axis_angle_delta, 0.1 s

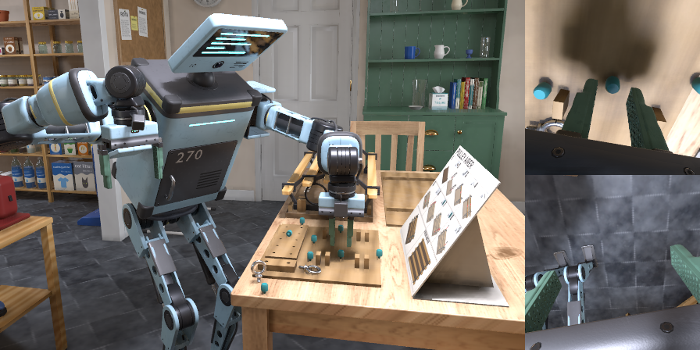R 402 -380 1007, 0 0 -100, 0 -100 0, 110. L 636 55 806, 0 0 -100, 81 59 0, 31. Base. Camera 1349 -829 1250, -73 64 -23, 66 75 -2

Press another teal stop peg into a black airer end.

right position: 0.0 0.0 0.0
left position: 0.1 0.1 -1.5
base: 0.0 0.0 0.0
